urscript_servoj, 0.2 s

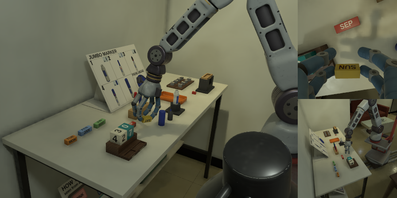R joints 16 24 117 12 29 111, 818 -119 88, 20 4 -98, -70 -69 -18, 35, tips 19 -26 146, 18 26 147, -18 29 147, -18 -30 148. Torso joints 330. Base. Camera 780 825 536, 2 -93 -37, -100 -4 5
servoj([0.2756, 0.4210, 2.0396, 0.2049, 0.5047, 1.9322])
rq_move(184)
set_thumb([0.019, -0.026, 0.146])
set_index([0.018, 0.026, 0.147])
set_middle([-0.018, 0.029, 0.147])
set_ring([-0.018, -0.030, 0.148])
set_torso([0.330])
set_base([0.000, 0.000, 0.0000])

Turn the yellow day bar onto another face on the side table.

servoj([0.2481, 0.3534, 2.1223, 0.3825, 0.3340, 1.7987])
rq_move(183)
set_thumb([0.019, -0.026, 0.147])
set_index([0.018, 0.026, 0.146])
set_middle([-0.018, 0.023, 0.146])
set_ring([-0.018, -0.023, 0.147])
set_base([0.000, 0.000, -0.0001])
